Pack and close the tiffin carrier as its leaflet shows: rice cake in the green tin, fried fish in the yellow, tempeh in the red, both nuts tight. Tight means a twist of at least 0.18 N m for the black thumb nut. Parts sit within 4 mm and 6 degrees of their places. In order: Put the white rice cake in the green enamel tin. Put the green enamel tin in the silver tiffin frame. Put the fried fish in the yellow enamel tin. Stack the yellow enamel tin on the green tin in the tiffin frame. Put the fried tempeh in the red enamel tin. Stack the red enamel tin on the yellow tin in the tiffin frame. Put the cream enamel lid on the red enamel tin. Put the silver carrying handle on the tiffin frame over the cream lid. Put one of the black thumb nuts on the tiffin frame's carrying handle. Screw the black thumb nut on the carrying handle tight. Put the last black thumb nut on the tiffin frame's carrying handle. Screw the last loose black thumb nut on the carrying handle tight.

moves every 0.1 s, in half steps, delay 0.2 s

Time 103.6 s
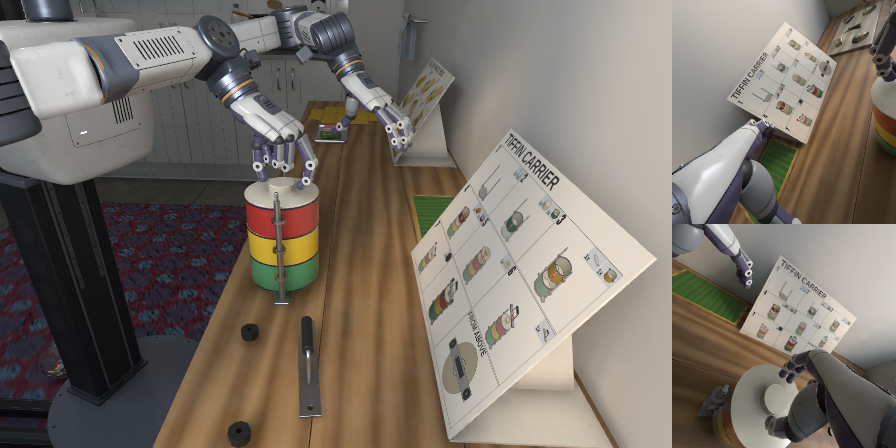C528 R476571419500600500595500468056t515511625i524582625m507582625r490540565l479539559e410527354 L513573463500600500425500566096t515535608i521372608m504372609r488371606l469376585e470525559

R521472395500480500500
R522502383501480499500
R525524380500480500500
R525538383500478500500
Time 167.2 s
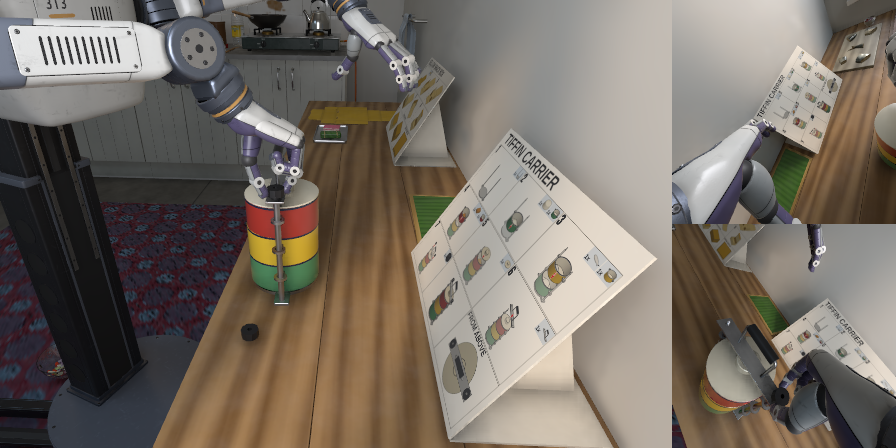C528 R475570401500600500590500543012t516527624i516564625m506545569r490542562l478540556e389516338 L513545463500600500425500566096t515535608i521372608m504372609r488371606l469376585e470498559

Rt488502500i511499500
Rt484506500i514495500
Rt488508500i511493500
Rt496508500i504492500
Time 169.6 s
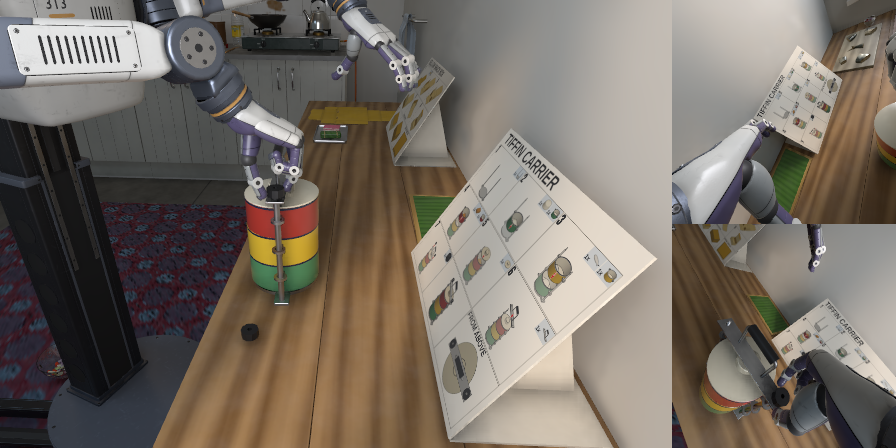C528 R475570401500600500590500543017t510524625i521567625m506545569r490542562l478540556e389516338 L513545463500600500425500566096t515535608i521372608m504372609r488371606l469376585e470498559

Rt507510499i495490498
Rt508511499i494491498
Rt508507499i495494498
Rt509506499i495495498
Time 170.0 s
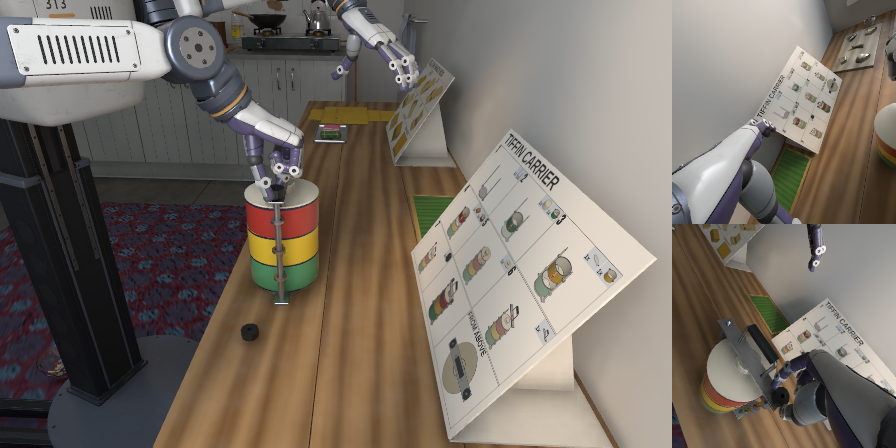C528 R475570401500600500590500543003t502533625i529557625m506545569r490542562l478540556e389516338 L513545463500600500425500566096t515535608i521372608m504372609r488371606l469376585e470498559

Rt510506499
Rt511507498i494495497
Rt512508498i494495497
Rt511509497i493494497
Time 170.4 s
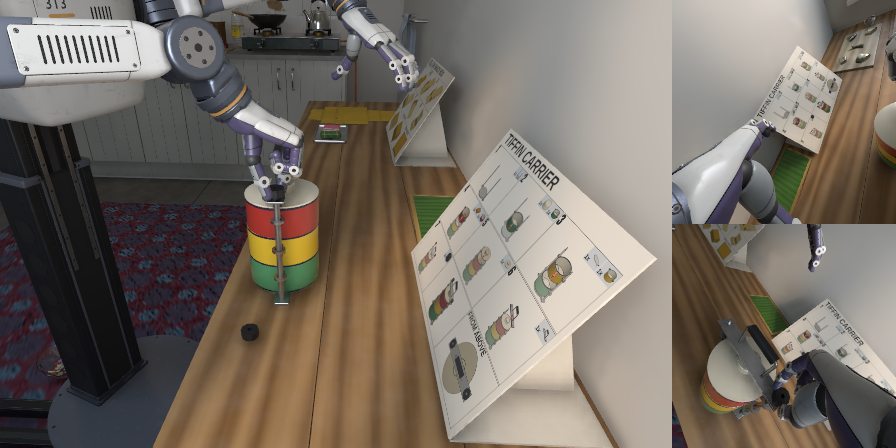C528 R475569401500600500590500543006t503531625i527558625m506545569r490542562l478540556e389516338 L513545463500600500425500566096t515535608i521372608m504372609r488371606l469376585e470498559

Rt510510497i494492497
Rt509511497
hold
Rt502499500i499502500
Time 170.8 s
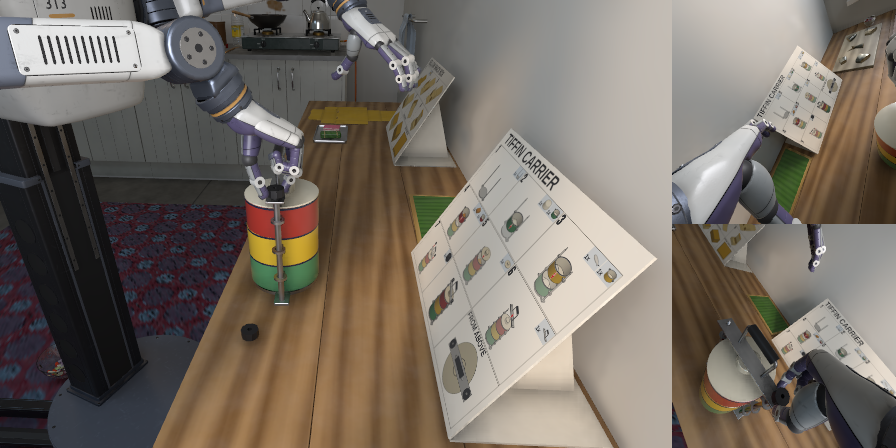C528 R475570401500600500590500543012t513527625i518563625m506545569r490542562l478540556e389516338 L513545463500600500425500566096t515535608i521372608m504372609r488371606l469376585e470498559

Rt501496499i499505500
Rt499497500i500504500
Rt493499500i506502500
Rt486502500i512498500
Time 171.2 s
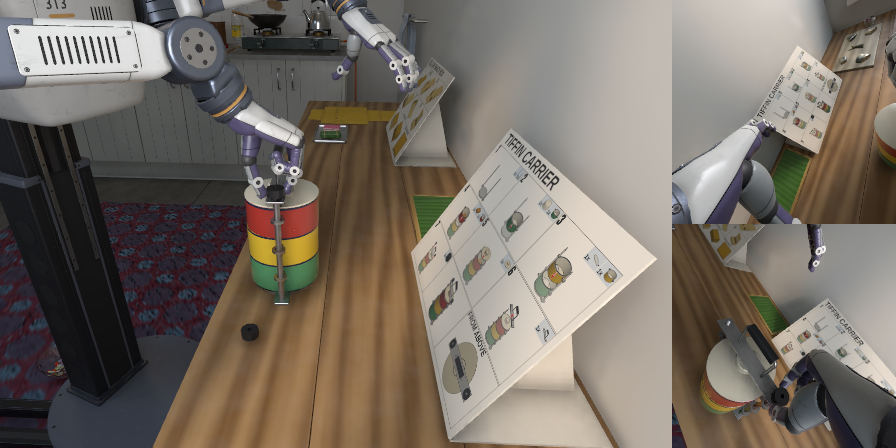C528 R475570401500600500590500543015t517526625i515566625m506545569r490542562l478540556e389516338 L513545463500600500425500566096t515535608i521372608m504372609r488371606l469376585e470498559

Rt485506500i515494500
Rt490508500i510493500
Rt498509500i502492499
Rt505510499i496490498
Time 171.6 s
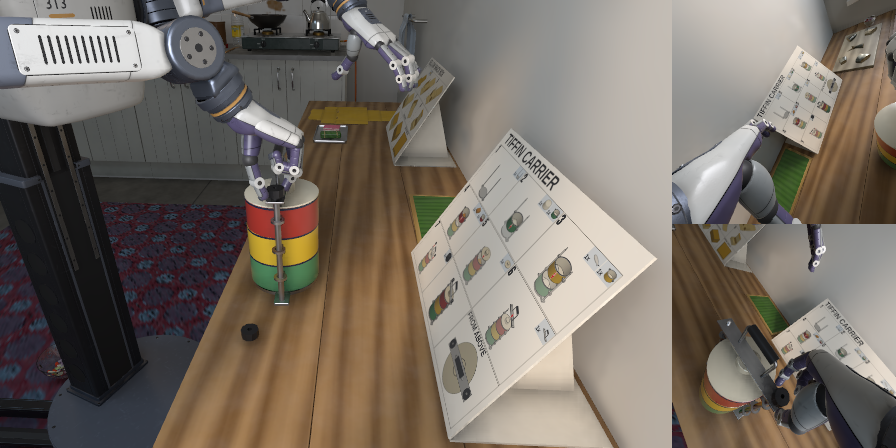C528 R475570401500600500590500543014t504526625i527565626m506545569r490542562l478540556e389516338 L513545463500600500425500566096t515535608i521372608m504372609r488371606l469376585e470498559

Rt508511499i494490498
Rt509507499i495494498
Rt509506499
Rt510506499i496495498
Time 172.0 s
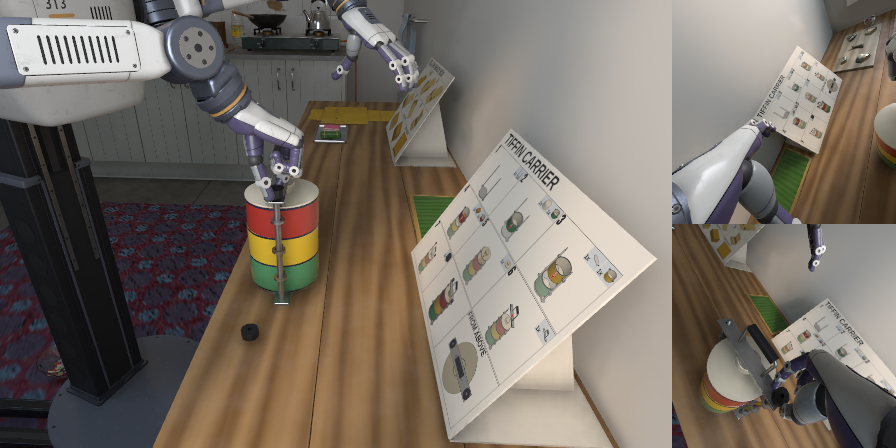C528 R475570401500600500590500543002t502533625i529557625m506545569r490542562l478540556e389516338 L513545463500600500425500566096t515535608i521372608m504372609r488371606l469376585e470498559

Rt510507498i495495497
Rt511507498i494495497
Rt511508497i493494497
R500500500t511509497i494493497
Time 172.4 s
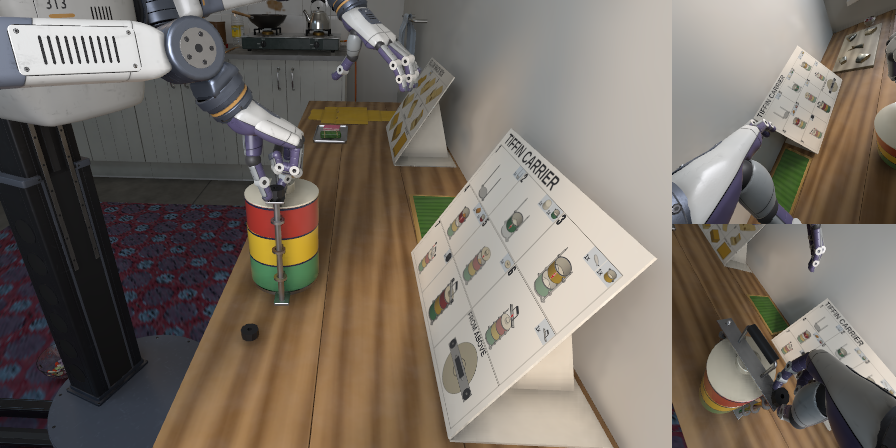C528 R475570401500600500590500543006t505531625i526559625m506545569r490542562l478540556e389516338 L513545463500600500425500566096t515535608i521372608m504372609r488371606l469376585e470498559

Rt510510497i495492497
Rt509511498i498491498
Rt504500500i498501500
Rt502497500i499504500
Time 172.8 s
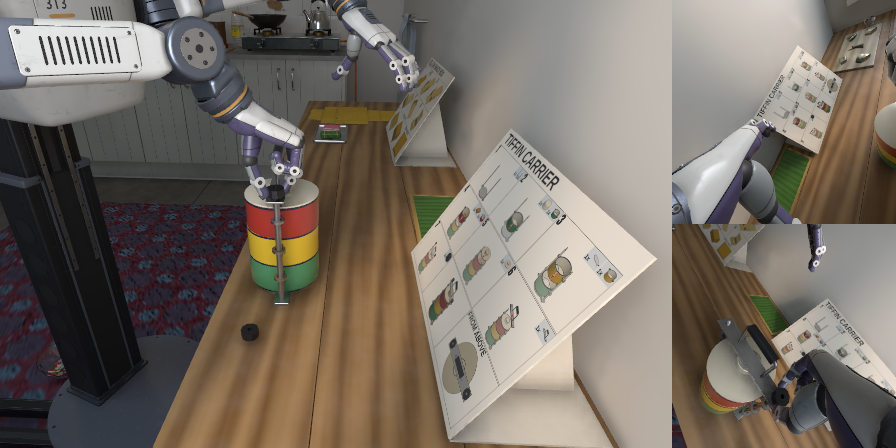C528 R475570401500600500590500543011t513528624i517563625m506545569r490542562l478540556e389516338 L513545463500600500425500566096t515535608i521372608m504372609r488371606l469376585e470498559

Rt501496500i499504500
Rt496497500i503503500
Rt489500500i510500500
Rt485505500i515495500
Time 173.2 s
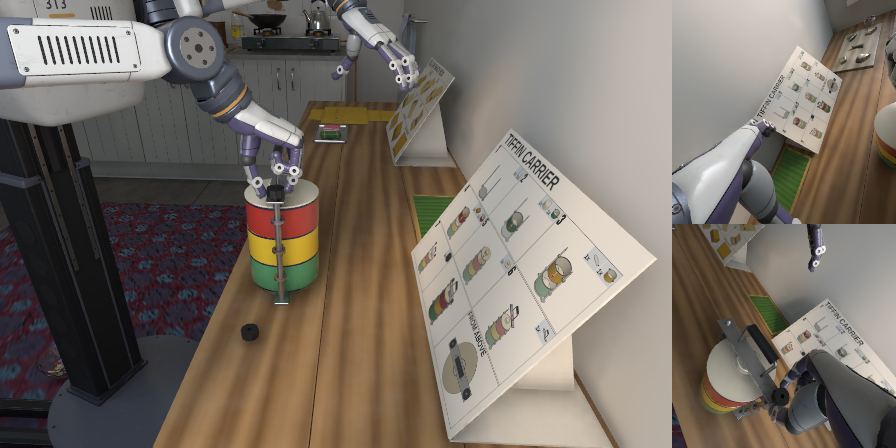C528 R475570401500600500590500543016t517525625i515567625m506545569r490542562l478540556e389516338 L513545463500600500425500566096t515535608i521372608m504372609r488371606l469376585e470498559

Rt486507500i513493500
Rt494508499i505492499
Rt503510499i498491498
Rt508511499i494490498
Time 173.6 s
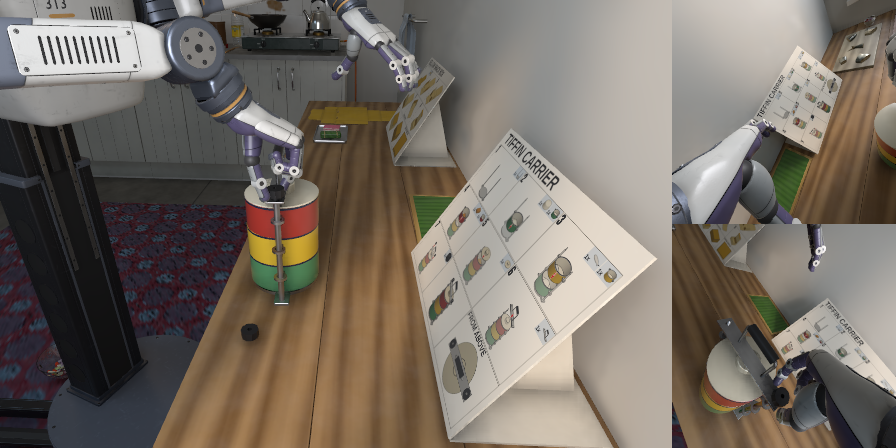C528 R475570401500600500590500543011t501528625i530563626m506545569r490542562l478540556e389516338 L513545463500600500425500566096t515535608i521372608m504372609r488371606l469376585e470498559

Rt510507500
Ri495494498
Rt509506499
Rt510506498i495494497
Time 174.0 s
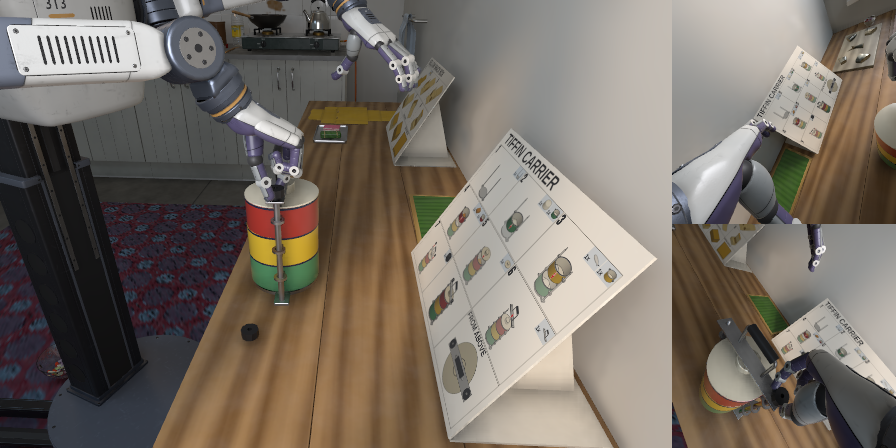C528 R475570401500600500590500543003t502533625i529557625m506545569r490542562l478540556e389516338 L513545463500600500425500566096t515535608i521372608m504372609r488371606l469376585e470498559

Rt511507498i494494497
Rt512507498i493494497
Rt512508498i493493497
Rt511510497i494492497
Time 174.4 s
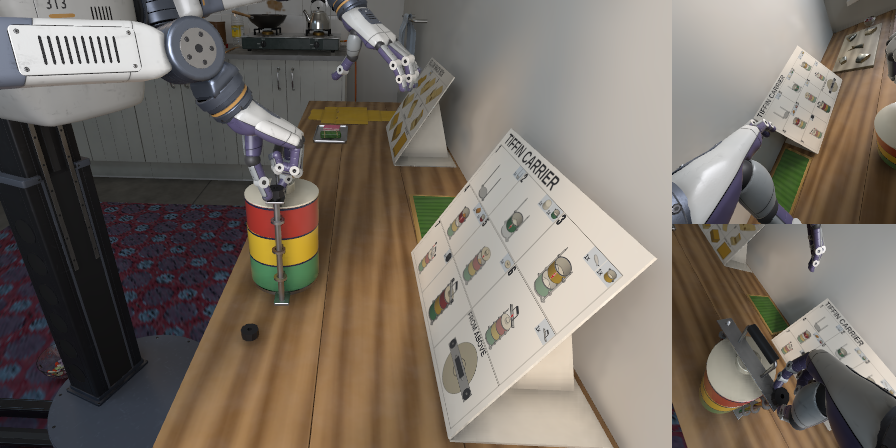C528 R475570401500600500590500543007t505530624i525560625m506545569r490542562l478540556e389516338 L513545463500600500425500566096t515535608i521372608m504372609r488371606l469376585e470498559

Rt510511497
Rt506501500i498500500
Rt503498500i499502500
Rt502496500i500504500
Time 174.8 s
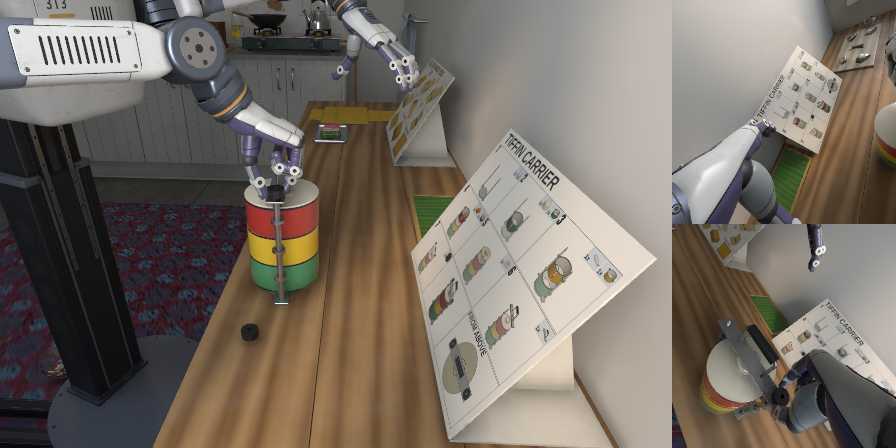C528 R475570401500600500590500543012t513528625i516564625m506545569r490542562l478540556e389516338 L513545463500600500425500566096t515535608i521372608m504372609r488371606l469376585e470498559

Rt498497500i501503500
Rt491499500i507501500
Rt486503500i513496500
Rt485507500i514493500
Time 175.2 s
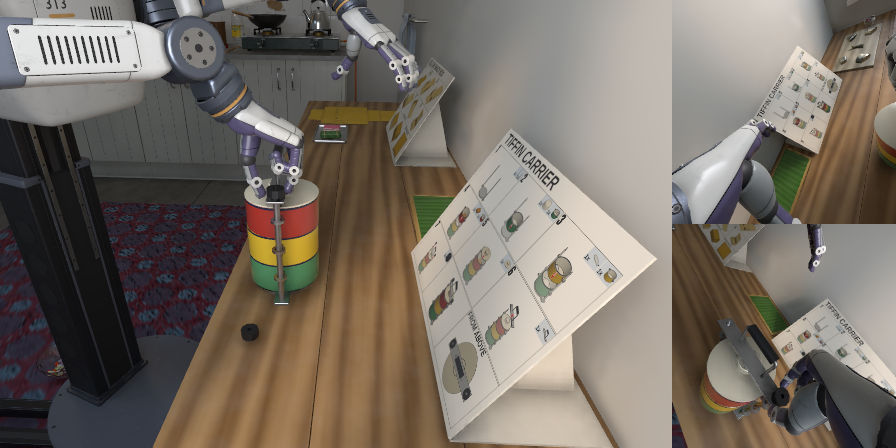C528 R475570401500600500590500543017t517524625i515568625m506545569r490542562l478540556e389516338 L513545463500600500425500566096t515535608i521372608m504372609r488371606l469376585e470498559

Rt491508499i508492499
Rt500509499i501492499
Rt506510499i495490498
Rt508511499i494490498
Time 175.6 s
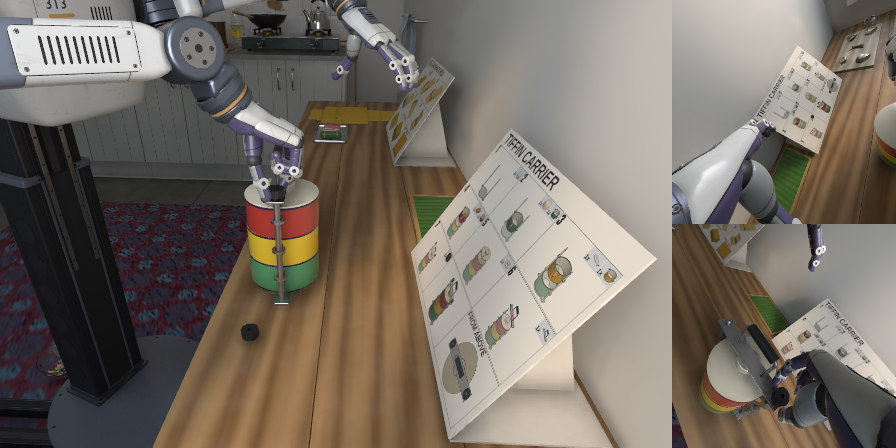C528 R475570401500600500590500543009t500530625i531561625m506545569r490542562l478540556e389516338 L513545463500600500425500566096t515535608i521372608m504372609r488371606l469376585e470498559

Rt508507500i495494498
Rt509507499
Rt510507499i495495497
Rt511507498i495495497
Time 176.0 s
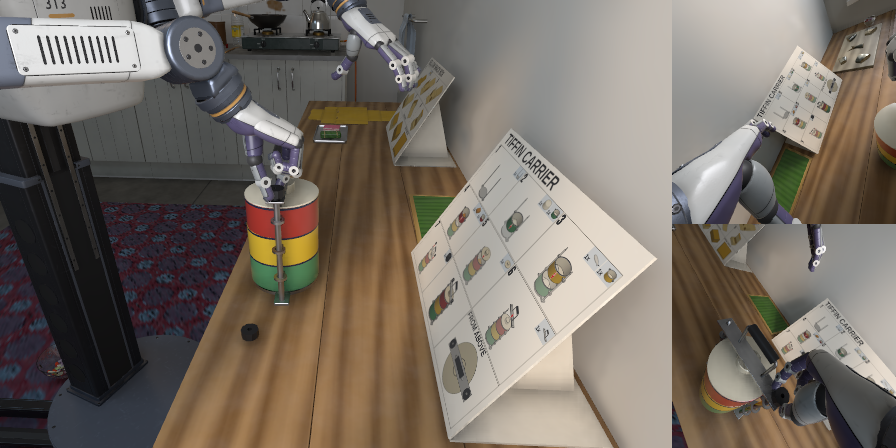C528 R475570401500600500590500543004t502533625i528557625m506545569r490542562l478540556e389516338 L513545463500600500425500566096t515535608i521372608m504372609r488371606l469376585e470498559

Rt511508498i493494497
Rt511509497i493493497
Rt511510497i494492497
Ri496491497
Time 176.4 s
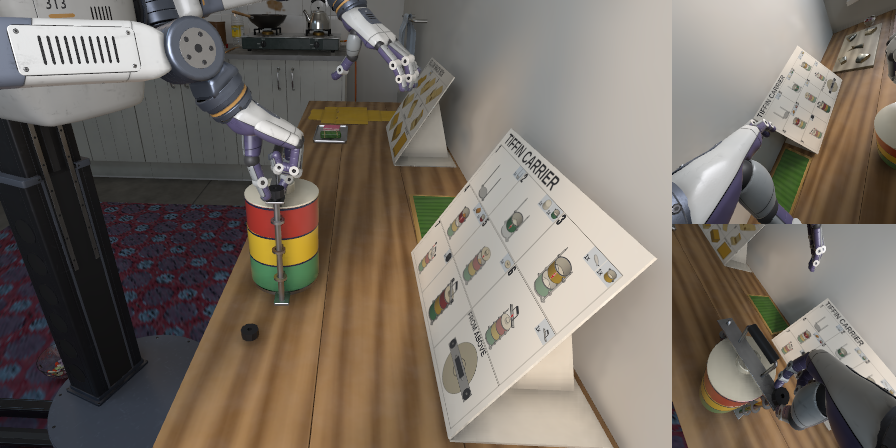C528 R475570401500600500590500543009t507529625i523561625m506545569r490542562l478540556e389516338 L513545463500600500425500566096t515535608i521372608m504372609r488371606l469376585e470498559

R500500500t507512497
Rt503500499i499501500
Rt502496499i499504500
Rt500496500i499504500
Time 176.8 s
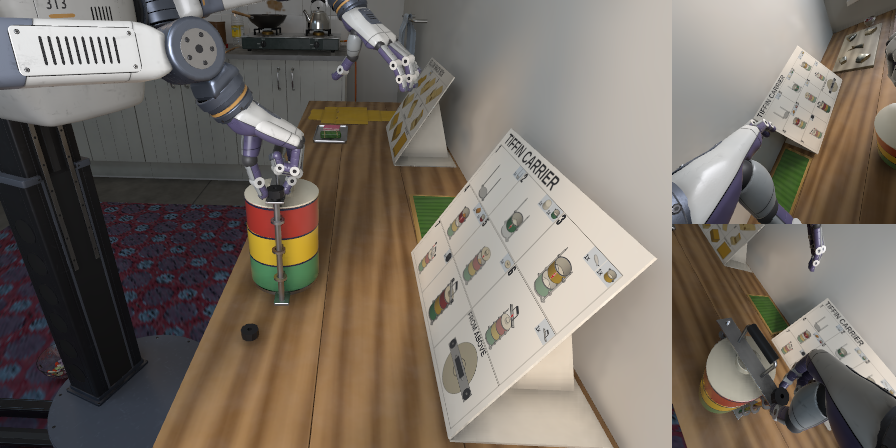C528 R475570401500600500590500543012t516528625i515563625m506545569r490542562l478540556e389516338 L513545463500600500425500566096t515535608i521372608m504372609r488371606l469376585e470498559

Rt495498500i505502500
Rt487502500i511499500
Rt484506500i515495500
Rt488508500i511493500
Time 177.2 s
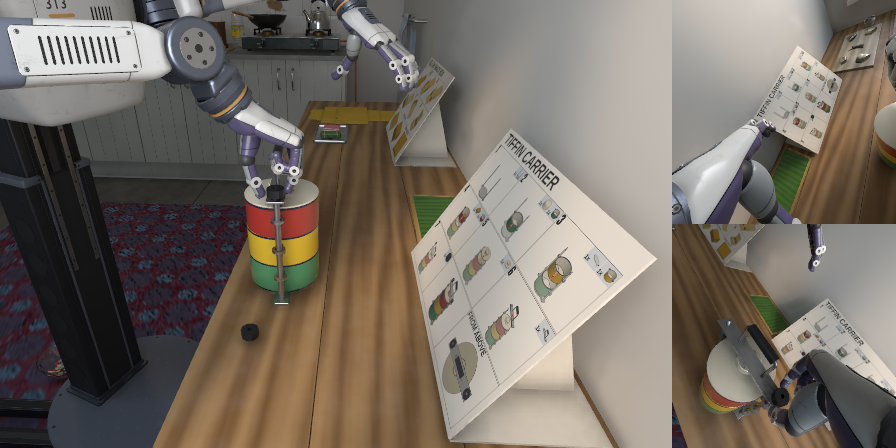C528 R475570401500600500590500543018t516524624i516567625m506545569r490542562l478540556e389516338 L513545463500600500425500566096t515535608i521372608m504372609r488371606l469376585e470498559

Rt496508500i504492499
Rt504510499i497491498
Rt508510499i494490498
Rt509507500
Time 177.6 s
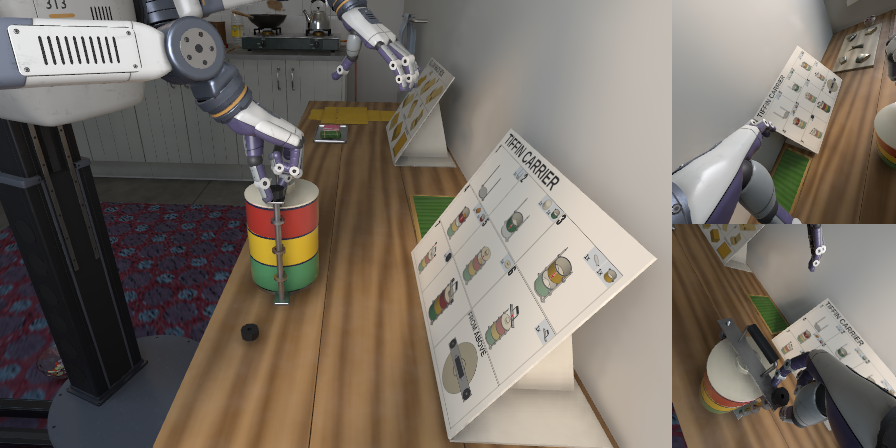C528 R475570401500600500590500543006t500531625i531560625m506545569r490542562l478540556e389516338 L513545463500600500425500566096t515535608i521372608m504372609r488371606l469376585e470498559

Rt509506499i496494498
Rt509506499i495495497
Rt510506498i494495497
Rt511507498i494495497
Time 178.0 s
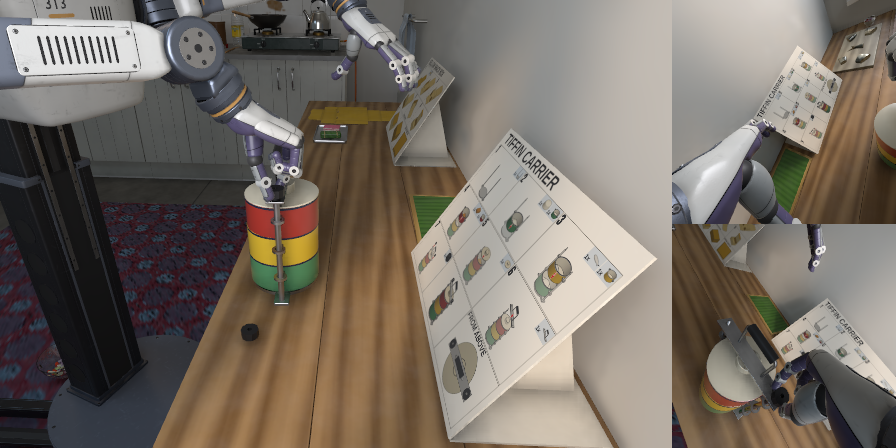C528 R475570401500600500590500543004t503533625i528557625m506545569r490542562l478540556e389516338 L513545463500600500425500566096t515535608i521372608m504372609r488371606l469376585e470498559

Rt512508498i494494498
Rt511509498i494493498
Rt510510497i495492497
Rt508511497
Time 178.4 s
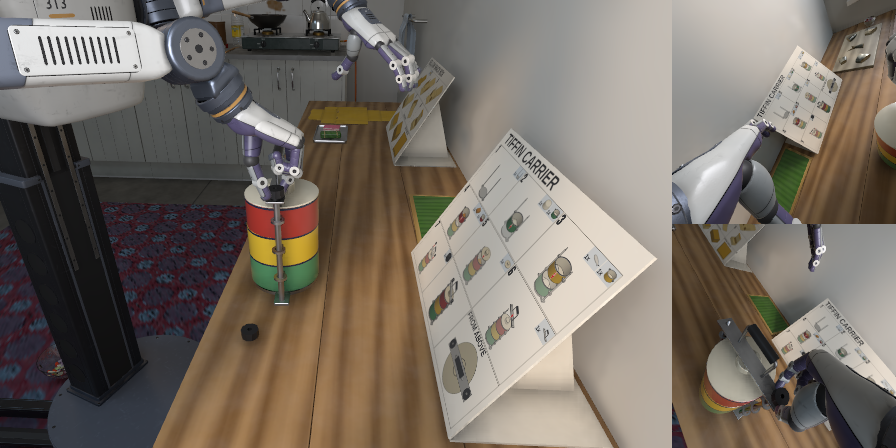C528 R475570401500600500590500543009t508529625i522561625m506545569r490542562l478540556e389516338 L513545463500600500425500566096t515535608i521372608m504372609r488371606l469376585e470498559

Rt504500500i498501500
Rt503497500i499503500
Rt502496499i499504500
Rt498497500i502503500
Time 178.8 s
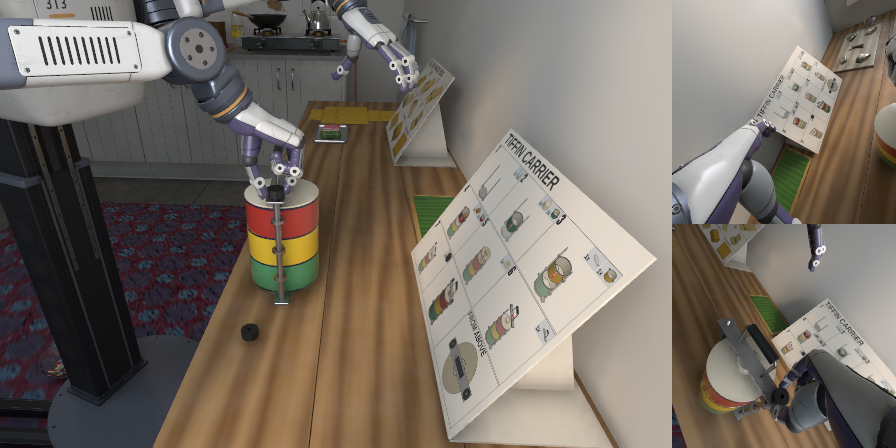C528 R475570401500600500590500543012t515528625i515564625m506545569r490542562l478540556e389516338 L513545463500600500425500566096t515535608i521372608m504372609r488371606l469376585e470498559

Rt491500500i509501500
Rt485504500i514496500
Rt485507500i513493500
Rt492508499i506492499
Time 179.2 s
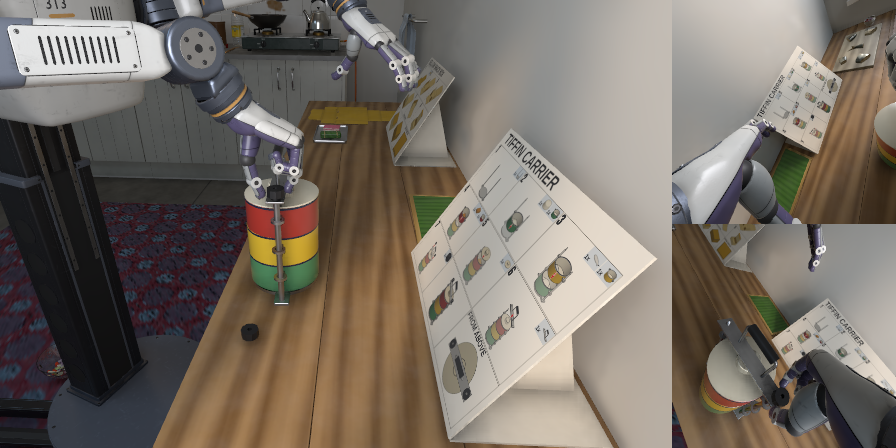C528 R475570401500600500590500543017t513524625i519568626m506545569r490542562l478540556e389516338 L513545463500600500425500566096t515535608i521372608m504372609r488371606l469376585e470498559

Rt501509499i499491498
Rt507510499i495490498
Rt508510499i495491498
Rt509507500i496494498
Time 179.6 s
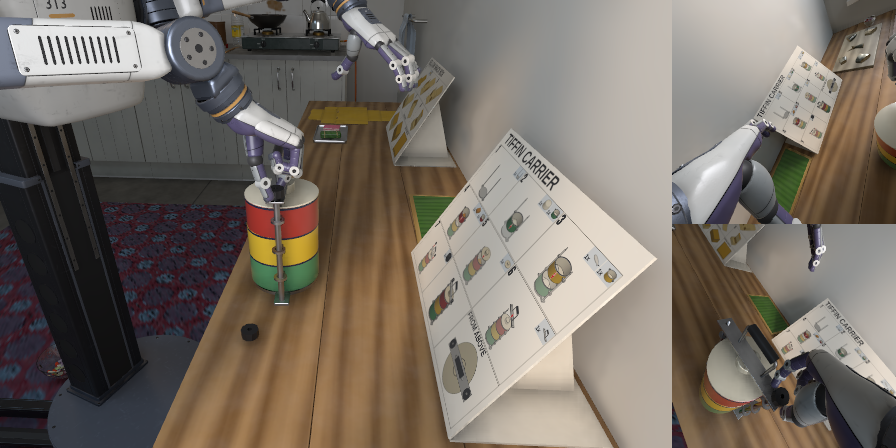C528 R475570401500600500590500543004t500533624i530558625m506545569r490542562l478540556e389516338 L513545463500600500425500566096t515535608i521372608m504372609r488371606l469376585e470498559

Rt509506500i495494498
Rt510506499i494495498
Rt511506498i494495497
R500502500t512507498i494494497
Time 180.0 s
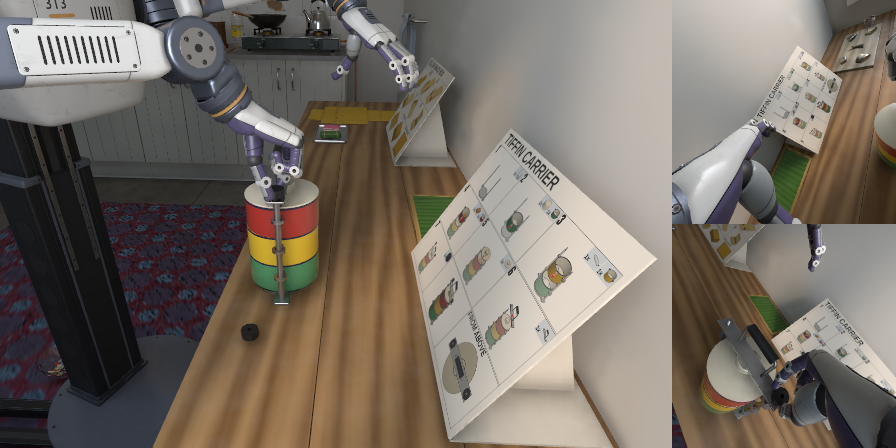C528 R475570401500600500590500543004t502533625i527558625m506545569r490542562l478540556e389516338 L513545463500600500425500566096t515535608i521372608m504372609r488371606l469376585e470498559

Rt512508498i494493497
Rt512509497i495492497
Ri496491497
Rt508511497
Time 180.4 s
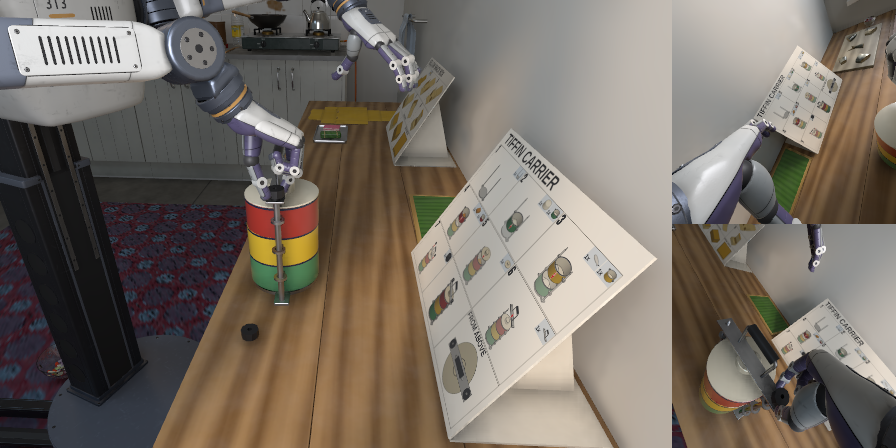C528 R475570401500600500590500543010t509529625i520562626m506545569r490542562l478540556e389516338 L513545463500600500425500566096t515535608i521372608m504372609r488371606l469376585e470498559

Rt504499500i498502500
Rt503496500i499504500
Rt500496500i500504500
Rt493498500i506502500
